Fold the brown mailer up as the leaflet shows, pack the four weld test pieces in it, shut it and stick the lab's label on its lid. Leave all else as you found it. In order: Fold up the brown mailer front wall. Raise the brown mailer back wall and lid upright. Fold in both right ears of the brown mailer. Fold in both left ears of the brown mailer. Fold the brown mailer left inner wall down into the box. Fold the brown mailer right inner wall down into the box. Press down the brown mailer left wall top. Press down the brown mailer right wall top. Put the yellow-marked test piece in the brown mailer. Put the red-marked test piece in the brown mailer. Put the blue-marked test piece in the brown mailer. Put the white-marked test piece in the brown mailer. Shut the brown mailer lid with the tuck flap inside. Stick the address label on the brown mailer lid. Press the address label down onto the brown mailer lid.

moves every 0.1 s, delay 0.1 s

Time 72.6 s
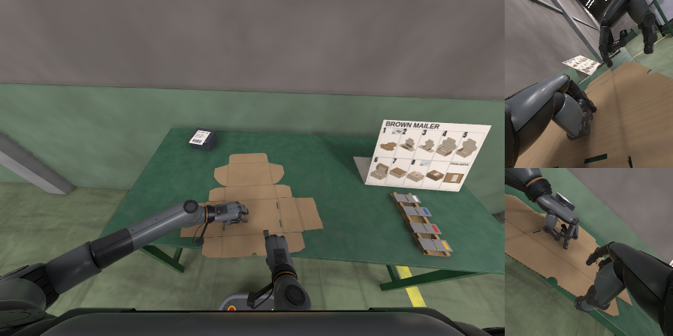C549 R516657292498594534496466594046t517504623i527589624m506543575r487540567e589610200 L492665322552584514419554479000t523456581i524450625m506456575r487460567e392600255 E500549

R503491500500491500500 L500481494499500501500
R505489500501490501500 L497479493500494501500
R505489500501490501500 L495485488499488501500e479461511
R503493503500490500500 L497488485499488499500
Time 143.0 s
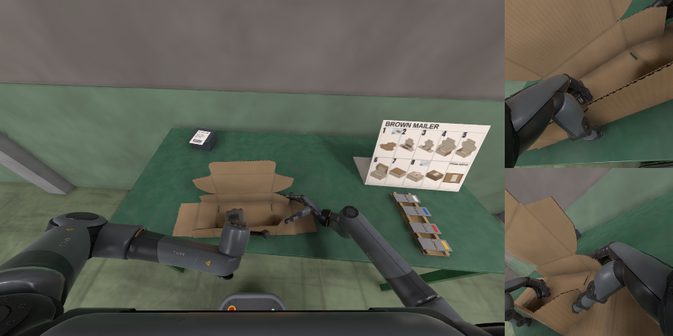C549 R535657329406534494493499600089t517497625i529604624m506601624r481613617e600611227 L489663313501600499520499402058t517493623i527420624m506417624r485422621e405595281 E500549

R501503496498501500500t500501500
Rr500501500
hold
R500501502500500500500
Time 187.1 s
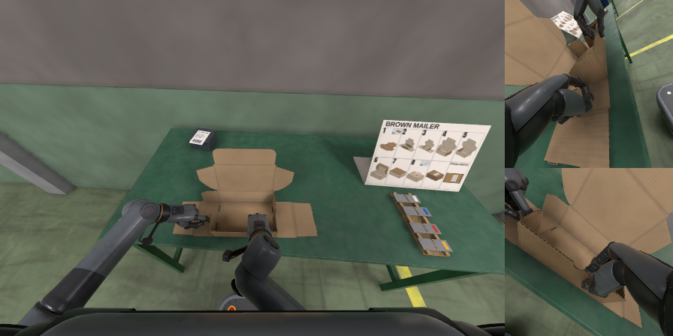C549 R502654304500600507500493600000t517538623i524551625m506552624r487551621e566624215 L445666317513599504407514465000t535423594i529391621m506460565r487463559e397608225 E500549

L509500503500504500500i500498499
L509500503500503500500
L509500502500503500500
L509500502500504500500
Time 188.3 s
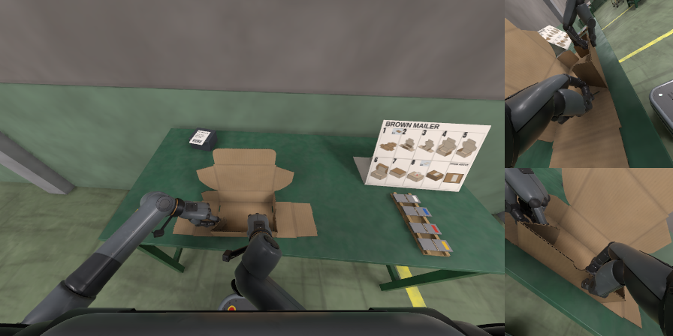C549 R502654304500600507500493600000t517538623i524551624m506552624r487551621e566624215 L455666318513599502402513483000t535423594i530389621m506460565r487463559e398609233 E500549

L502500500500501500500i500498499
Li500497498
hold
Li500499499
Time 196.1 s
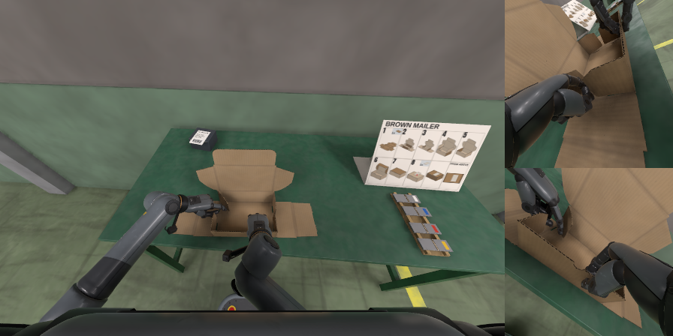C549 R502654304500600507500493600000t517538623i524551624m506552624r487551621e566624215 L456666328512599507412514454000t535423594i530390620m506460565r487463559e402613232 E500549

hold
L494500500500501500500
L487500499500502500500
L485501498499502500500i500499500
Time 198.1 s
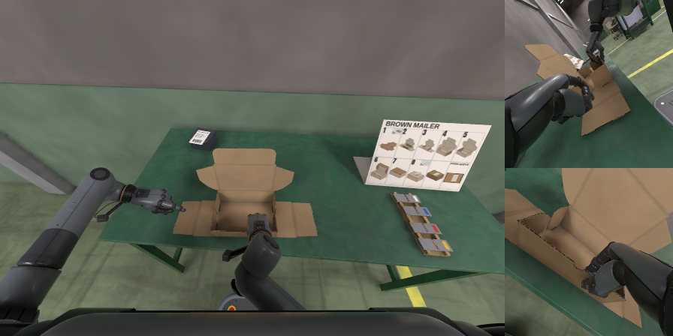C549 R502654304500600507500493600000t517538623i524551624m506552624r487551621e566624215 L419650324539592501408539498000t535423594i530390620m506460565r487463559e390601242 E500549

L496498500500502499500
hold
hold
hold
Lt500507508i500501501m500501504r500500501
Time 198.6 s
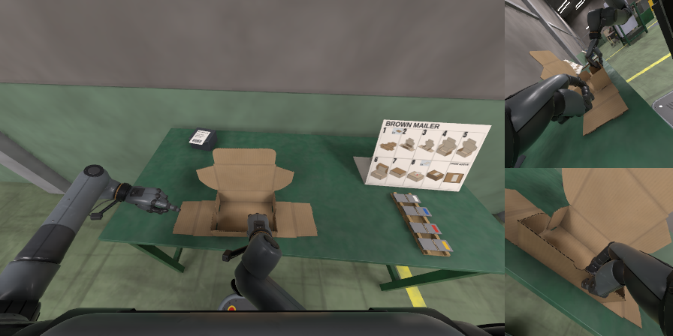C549 R502654304500600507500493600000t517538623i524551624m506552624r487551621e566624215 L417649324540591500409540499000t535423594i530390620m506460565r487463559e390601243 E500549

Lt497528524i500502502m500500522r501503514
Lt491556531i499505504m500473552r500491544
Lt486573522i499506503m500440554r497454560
Lt485562507i500503501m500441537r495435548
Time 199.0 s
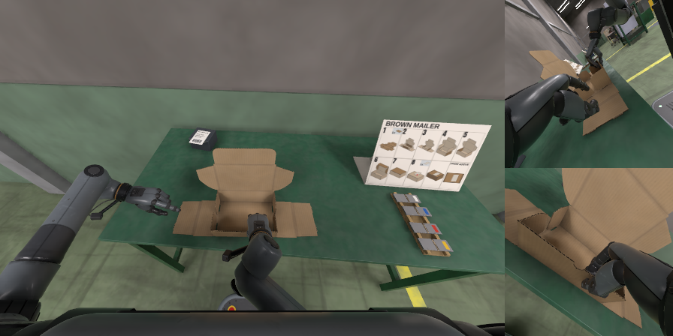C549 R502654304500600507500493600000t517538623i524551624m506552624r487551621e566624215 L418649324540592500408540499037t528470625i529394623m506440614r487457602e390601243 E500549

Lt489542497m500460511r495439520
Lt494521496m500481500r497467501
Li500499500m500489499r499486497
hold
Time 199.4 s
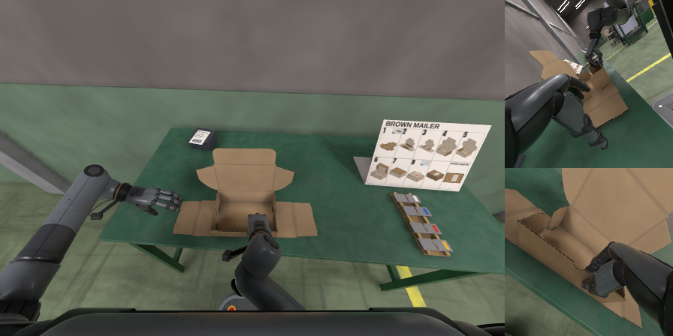C549 R502654304500600507500493600000t517538623i524551624m506552624r487551621e566624215 L418649324540592500408540499096t518512622i529394623m506396625r482396622e390601243 E500549

hold
R501501501498500500500 L501503498500500496500t499495502i499511502m500506500r500505500
R501498502496501500500 L503505495500501492500t499489501i498516501m500512500r501511500
R500495502496501500500e497501508 L503505493500502490500i499515501m500512500r501513500
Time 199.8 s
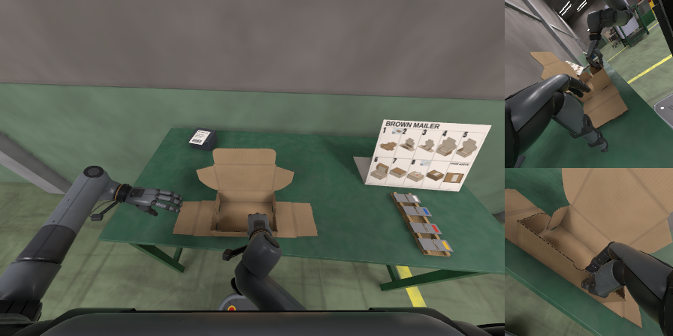C549 R502653304500600504500496600000t517538623i524551624m506552624r487551621e565624215 L418650323546589500411546500091t517509623i528403625m506399624r483399621e391602242 E500549

R499493502497500500500e500502512 L503505493500502490500t500488501i499512500m500512500r501512500
R500492502497500500500e500502513 L504505493500502490500i499512500m500512500r501513500
R500492503496501500500e499503514 L504505494500501491500i499512500m500512500r501513500
R500493504496501500500e499502515 L503506497500501493500t500497498i500505500m500512500r501512500
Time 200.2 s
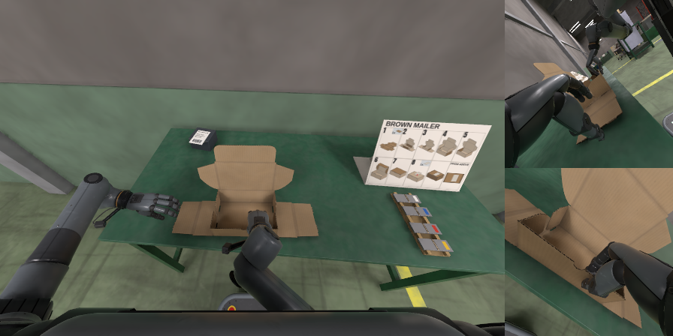C549 R502650305499600499501501600000t517538623i524551624m506552624r487551621e565625221 L420652320558581499419558502063t517497625i527419625m506414624r484415621e393605243 E500549

R500494504496500500500e500502515 L502507499500501496500t500493499i500504500m500505500r500505500
R500494504496500500500e501502514 L502507500500500497500t500491499m500505500r500503500
R501494503497500500500e501501514 L502507499500500497500t500494500i500501500m500501500
R500494503497500500500e501501515 L502507499500500496500t500494500i500505500m500505500
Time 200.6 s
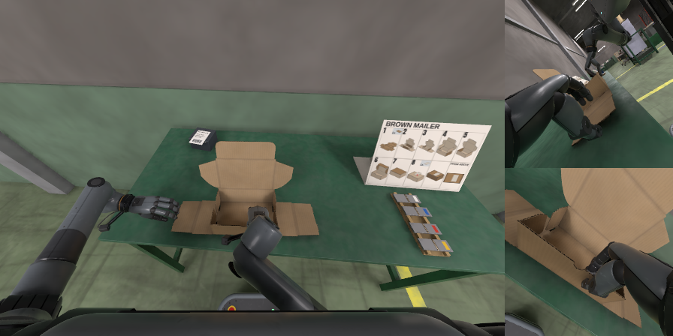C549 R502648307499600494501506600000t517538623i524551624m506552624r487551621e565626227 L421655320563578499422563502051t517489623i526422625m506421625r485421621e395606245 E500549

R500494503496500500500e500501515 L502507500500500496500t500498500i500501500m500501500r500501500
R500494504496500500500e500500515 L502507500499500497500t500497500i500501500
R500494505497500500500 L502506500499500498500t500497500i500498500
R501495505497500500500e498501511 L501504500500500498500
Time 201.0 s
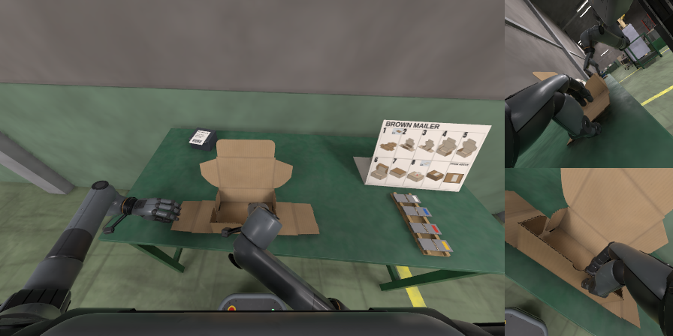C549 R502645308499599489501511599000t517538623i524551624m506552624r487551621e565626232 L422658319567574498426567502046t517486624i526424625m506422625r485422621e397607247 E500549

R500495504497500500500
R500495503497500499500i498478488r500497499e499500511 Li500499500
R500495503498500500500
R501497502499500500500e502499507
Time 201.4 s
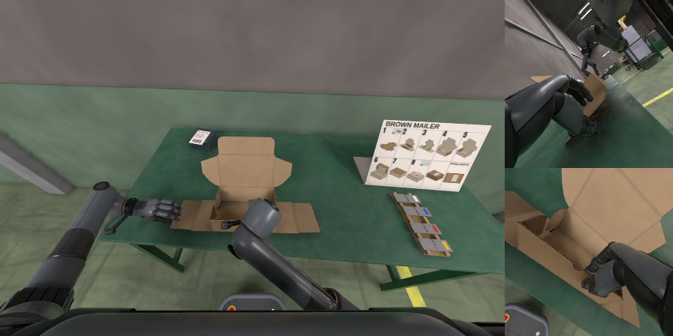C549 R502643309500599485501515599000t517538623i524551624m506552624r487551621e565626237 L422658319568574498426568502045t517484624i526423625m506422625r485422621e397607248 E500549

R500499500
hold
hold
hold
hold
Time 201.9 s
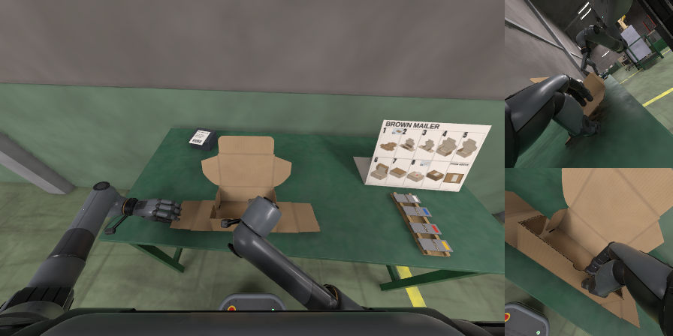C549 R502643309500599484501516599000t517538623i524551624m506552624r487551621e565626238 L422658320568574498426568502045t517484624i526423625m506422625r485422621e397607248 E500549

hold
L500499500
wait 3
L501501499
L502502499500500501500
L503503500
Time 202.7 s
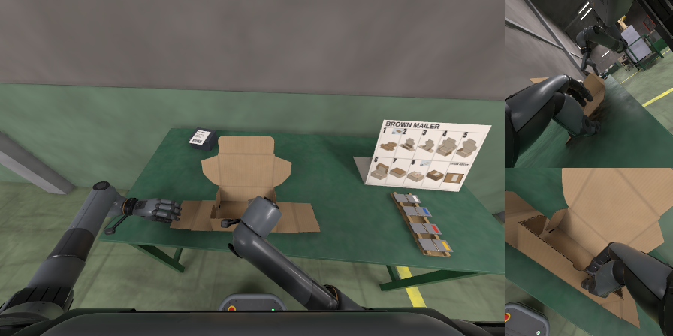C549 R502643309500599484501516599000t517538623i524551624m506552624r487551621e565626238 L422658319567574498426567502045t517484624i526423625m506422625r485422621e397607247 E500549

L504502500
L506501500
L509500499
L511500499
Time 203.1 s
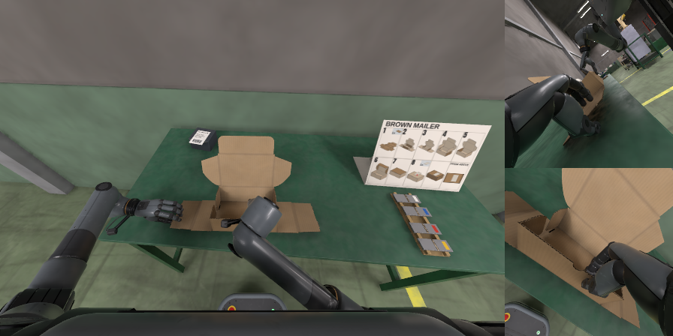C549 R502643309500599484501516599000t517538623i524551624m506552624r487551621e565626238 L424659319567574498426567502045t517484624i526423625m506422625r485422621e398608246 E500549

L511500499
L511500500
L510500500
Rr500496498 L506500500
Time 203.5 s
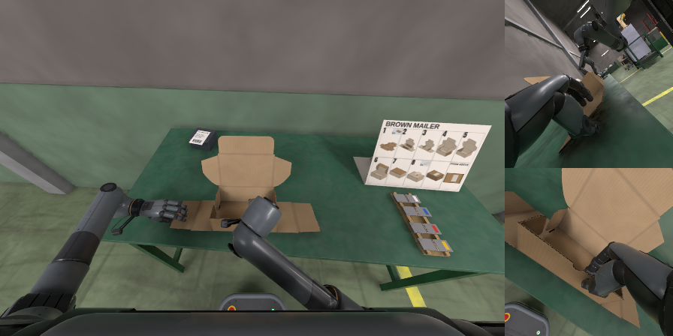C549 R502643309500599485501516599000t517538623i524551624m506552624r487551621e565626238 L429659319567574498426567502045t517484624i526423625m506422625r485422621e399609245 E500549

hold
hold
R500503499502500500500
R500507497504501500500
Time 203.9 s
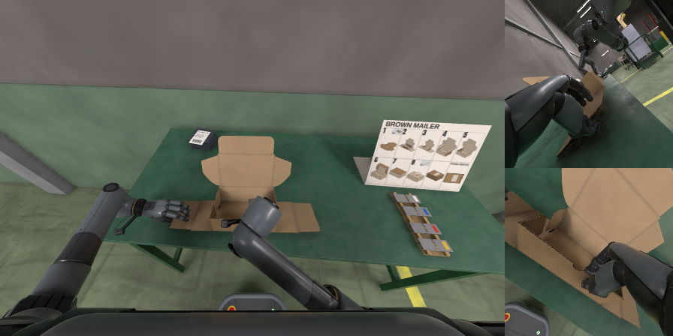C549 R502643309500599485501515599000t517538623i524551624m506552624r487551621e566626237 L430659319567574498426567502045t517484624i526423625m506422625r485422621e399610245 E500549

R501509496505501500500
R501508495506500500500
R501509495506500500500
R499509495505501500500t505527487
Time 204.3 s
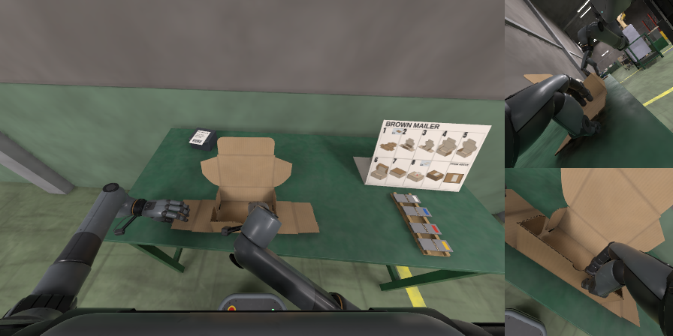C549 R502647308500600493502507600000t517538623i524551624m506552624r487551621e570625233 L430659319567574498426567502045t517484624i526423625m506422625r485422621e399610245 E500549

R500509495504501500500
R500509495504500500500
R500509496503500500500
R500508497502500500500 Lt499500500
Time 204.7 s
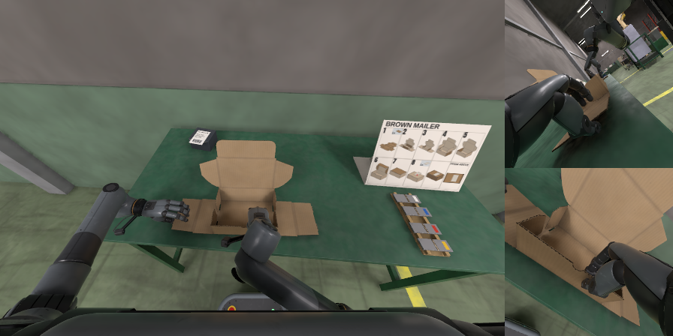C549 R502651306500600499502501600000t517538623i524551624m506552624r487551621e573625230 L430659319567574498426567502045t517484624i526423625m506422625r485422621e399610245 E500549

R500507498502500500500
R500507498
R500505498501500500500
hold
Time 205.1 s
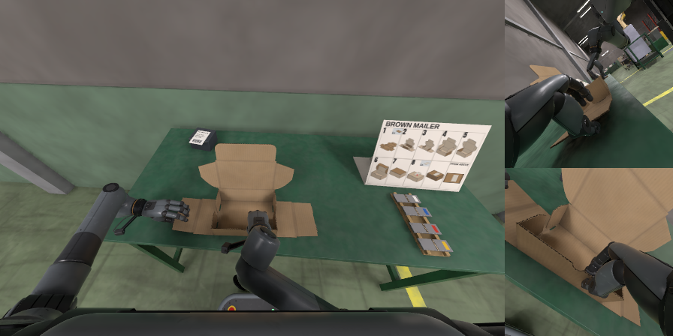C549 R502653306500600502503498600000t517538623i524551624m506552624r487551621e574624229 L430659319567574498426567502045t516484624i526423625m506422625r485422621e399610245 E500549

hold
hold
hold
R500505500 Lt501500500
hold
hold
R500504500
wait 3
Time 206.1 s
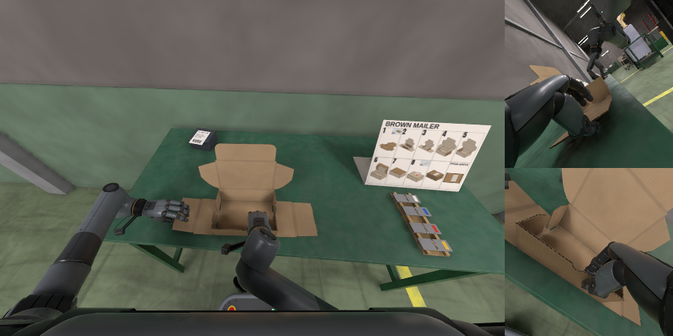C549 R502653306500600503503497600000t517537623i524551624m506552624r487551621e574624229 L430659319567574498426567502045t517484624i526423625m506422625r485422621e399610245 E500549

L502496502
R500505500 L503492503
L503491503500501500500
L503492503t499499500
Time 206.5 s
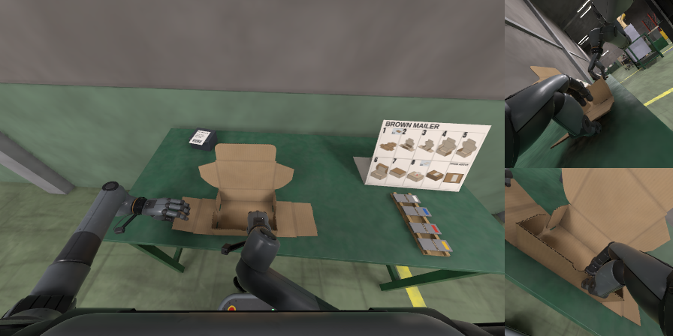C549 R502653306500600503503497600000t517537623i524551624m506552624r487551621e574624229 L431656320567574498426567502046t517485624i526423625m506422625r485422621e399609245 E500549

L504490505
L505488506
L505487506
L504488506
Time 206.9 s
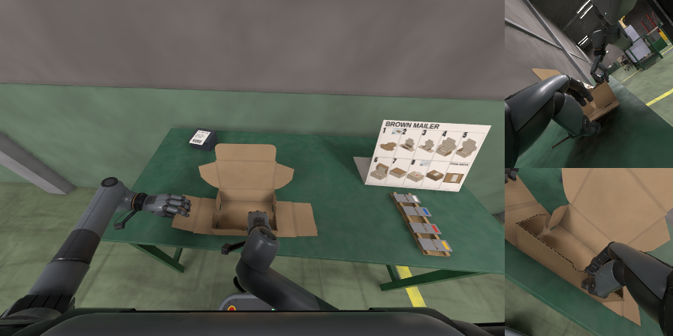C549 R502653306500600503503497600000t517537623i524550624m506552624r487551621e574624229 L433652322567574498426567503046t517485624i526423625m506422625r485422621e398609245 E500549

L504488506t500498500
L505487506
L507486505500500501500
L509485504
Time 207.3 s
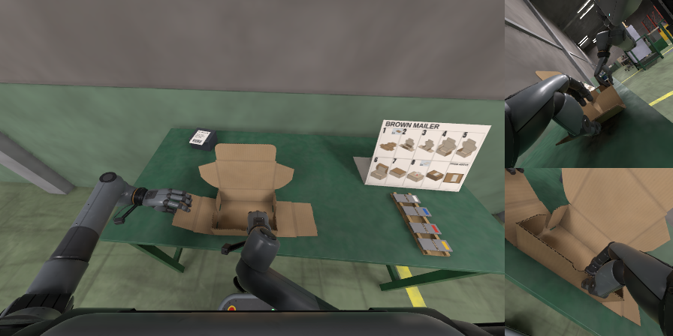C549 R502653306500600503503497600000t517537623i524550624m506552624r487551621e574624229 L435646324566575498425566503045t517484624i526423625m506422625r485422621e398608245 E500549

L510486503500500501500
L510486504500500501500
L510486504500500502500
L510486504
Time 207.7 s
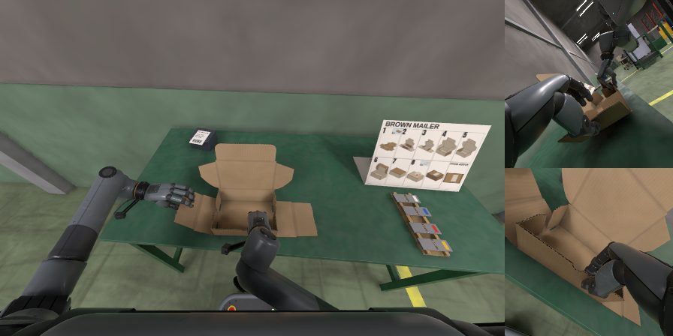C549 R502653306500600503503497600000t517537623i524550624m506552624r487551621e574624229 L439640325564576498424565503045t517484624i526423625m506422625r485422621e397608245 E500549

L511488503500500502500e496497500
L512490502500500502500
L513491502500500502500
L513491503500500503500
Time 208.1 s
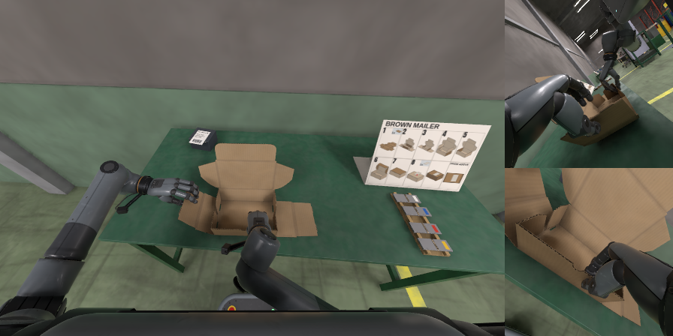C549 R502653306500600503503497600000t517537623i524550624m506552624r487551621e574624229 L444635326562578498422562503045t517484624i526423625m506422625r485422621e396607245 E500549

L513490503501500503500t500498499
L513490502501500502500
L513491501500500502500
L513491502500500503500
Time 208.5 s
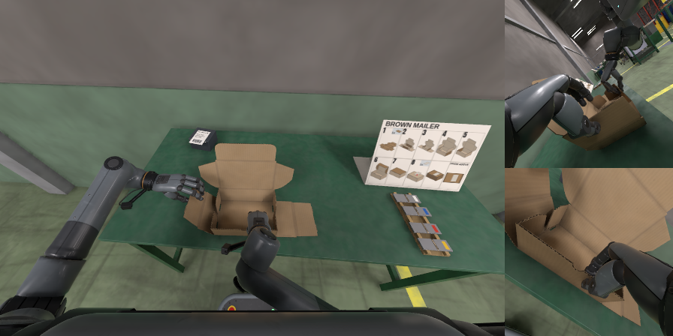C549 R502653306500600503503497600000t517537623i524550624m506552624r487551621e574624229 L450631327559581498419559503045t517484623i526423625m506422625r485422621e396607245 E500549

L514492502500500503500
L515495501500500504500t500499500
L516496501500500504500
L516495501500500504500t500499501
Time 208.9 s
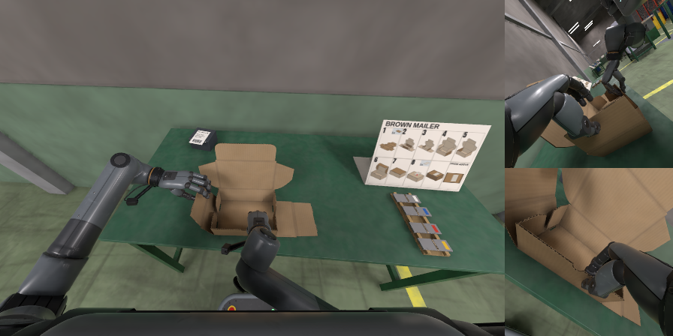C549 R502653306500600503503497600000t517537623i524550624m506552624r487551621e574624229 L456628327554584498416554503045t517484623i526423625m506422625r485422621e396606246 E500549

L516495501500500503500
L515496501500500503500
L516498502500500504500
L517499502501500504500
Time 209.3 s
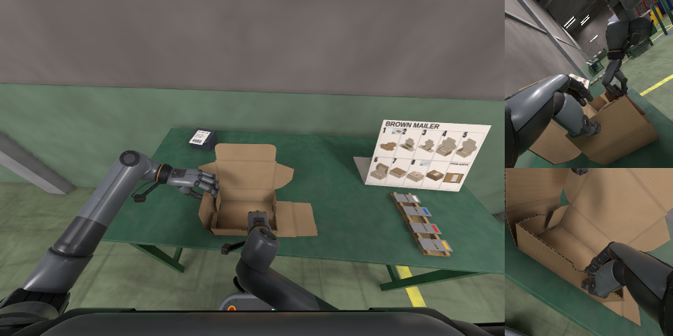C549 R502653306500600503503497600000t517537623i524550624m506552624r487551621e574624229 L463626328549587498413549503045t517484624i526423625m506422625r485422621e396606249 E500549

L517499501501500504500
L517499501500500505500
L517501500500500506500
L517503500500499506500
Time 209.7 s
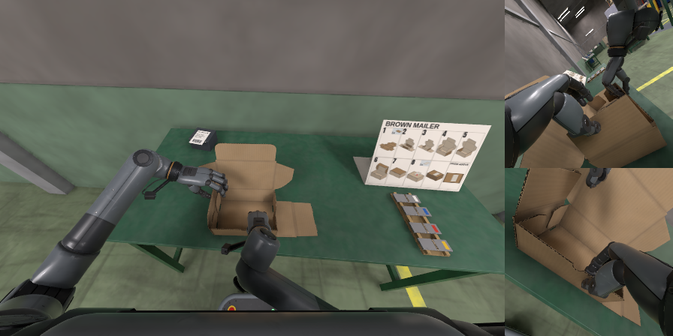C549 R502653306500600503503497600000t517537623i524550624m506552624r487551621e574624229 L470626328542591498409542504045t517484624i526423625m506422625r485422621e397606252 E500549

L516504500500500506500
L516504501501500507500t500500499
L516507500501500508500
Rt505527488i498478488m500499500r500498499 L516509499500500508500
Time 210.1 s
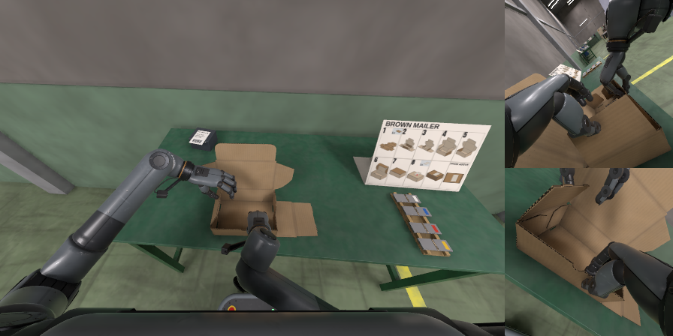C549 R502653306500600503503497600000t517537623i524550624m506552624r487551621e574624229 L477629328531595499405531504046t517485623i526423625m506422625r485422621e398605256 E500549

L517511500500500509500
L516511501501500508500
L509507501501500505500
L503503500
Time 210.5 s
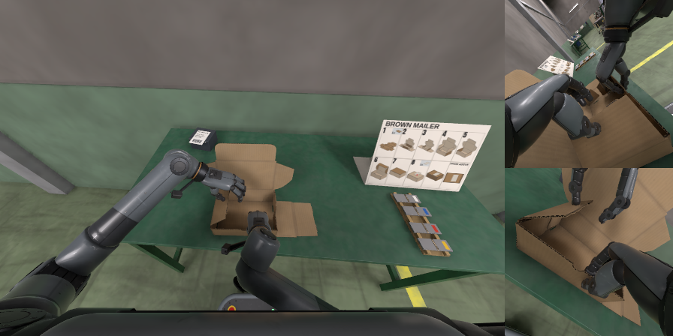C549 R502653306500600503503497600000t517537623i524550624m506552624r487551621e574624229 L482633327521598499402521504047t517486623i526423625m506422625r485422621e399605260 E500549

Lt500497501
Lt500496501
R500505500499500500500
L502502501
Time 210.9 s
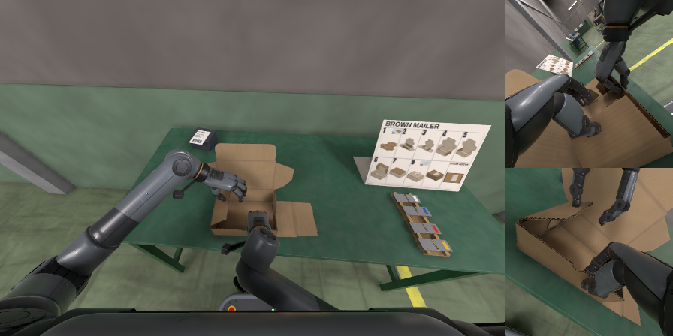C549 R502653306500600503503497600000t517537623i524550624m506552624r487551621e574624229 L482633327520598500402520504046t517485624i526423625m506422625r485422621e399605260 E500549

L504504501499500501500
L505504501499500502500
L505504501500500502500t501496499
L504505500500500502500
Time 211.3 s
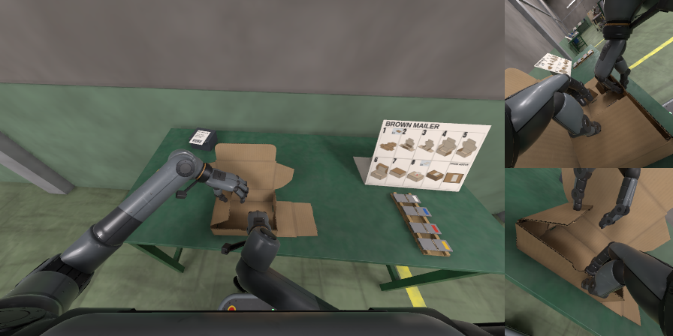C549 R502653306500600503503497600000t517537623i524550624m506552624r487551620e574624229 L484634327518598499402518504045t517484624i526423625m506422625r485422621e400605261 E500549

L504505500500500502500
L504505501500500502500
L504505501500500502500
L504506500500500502500
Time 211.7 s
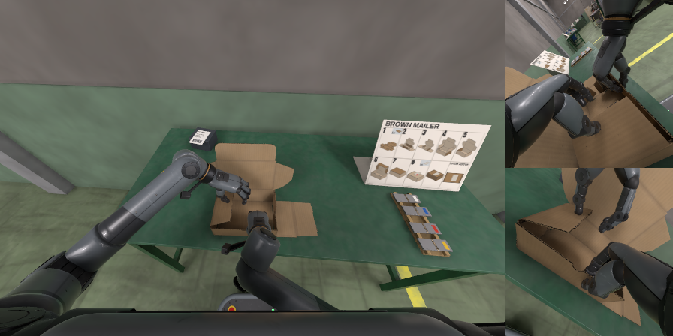C549 R502653306500600503503497600000t517537623i524550624m506552624r487551621e574624229 L485636327514599499401514504044t517483623i526423625m506422625r485422621e401605263 E500549

L503506500500500502500t500498500
L503506500500500502500
L503506500500500502500
L503506500500499502500t500499500
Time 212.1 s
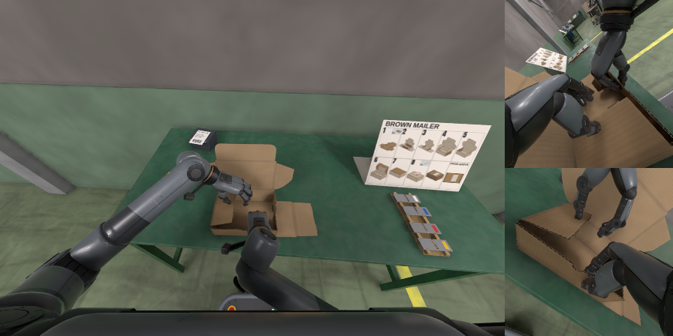C549 R502653306500600503503497600000t517537623i524550624m506552624r487551621e574624229 L486638327511599499401511504044t517483623i526423625m506422625r485422621e402606264 E500549

L503506501500499502500
Rm500498499 L503507501500500502500
L502506501500500502500
L501506501500500502500
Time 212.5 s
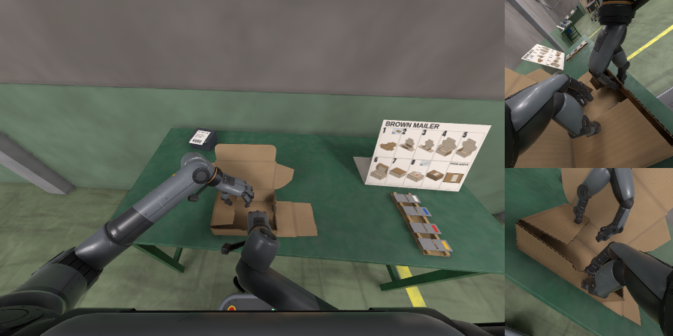C549 R502653306500600503503497600000t517537623i524550624m506552624r487551621e574624229 L487641327507600499400508503044t517483623i526423625m506422625r485422621e403606265 E500549

L501507501500500502500t500499500
L501507501500500502500
L501506501
L501506501500500501500
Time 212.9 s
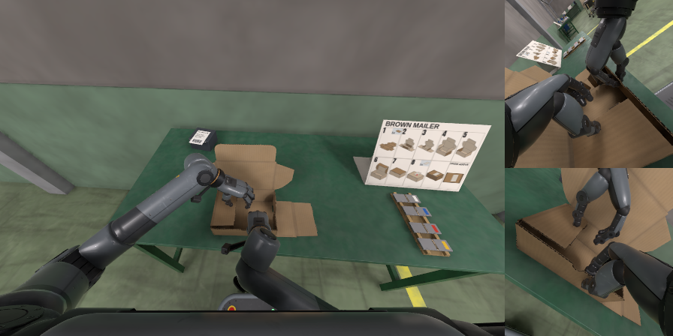C549 R502653306500600503503497600000t517537623i524550624m506552624r487551621e574624229 L488643327505600499400505503044t517483623i526423625m506422625r485422621e404606265 E500549

L500507501500500502500t500500501
L499507501
L499506501500500501500t500501500
L499506500500500501500
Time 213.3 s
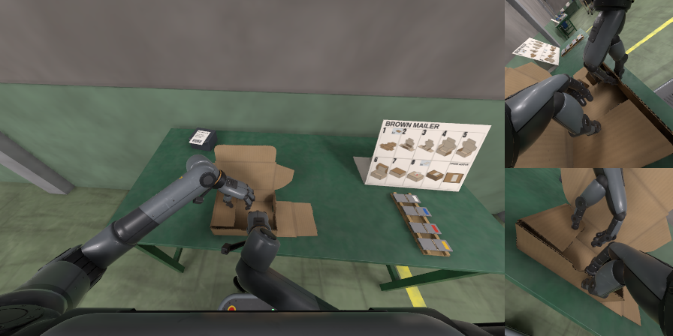C549 R502653306500600503503497600000t517537623i524550624m506552624r487551621e573624229 L488645327502600499400502503044t517483624i526423625m506422625r485422621e404606266 E500549

L499507500500500501500
L499506501500500501500
L499504501
Lt499502500
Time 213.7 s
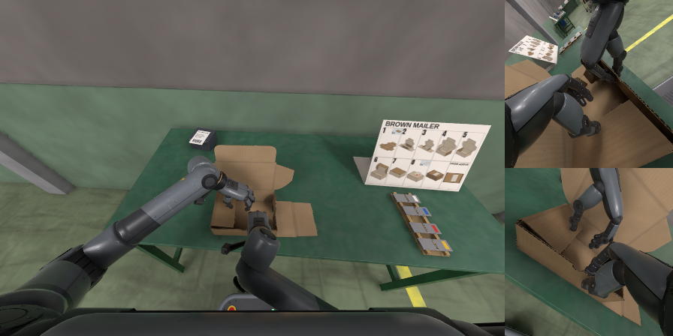C549 R502653306500600503503497600000t517537623i524550624m506552624r487551621e573624229 L487647327500600499400500503044t517483624i526423625m506422625r485422621e405607266 E500549

hold
hold
hold
hold
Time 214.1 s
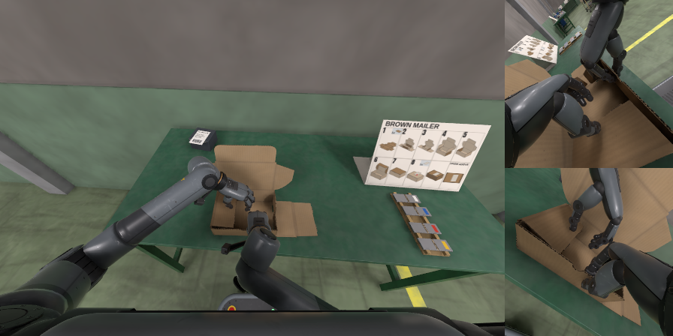C549 R502653306500600503503497600000t517537623i524550624m506552624r487551621e573624229 L487647327500600499400500503045t517484623i526423625m506422625r485422621e405607266 E500549

L499502501
L499505501500500501500t499502500
L500507501
L500507501500501501500
L500507501500501501500
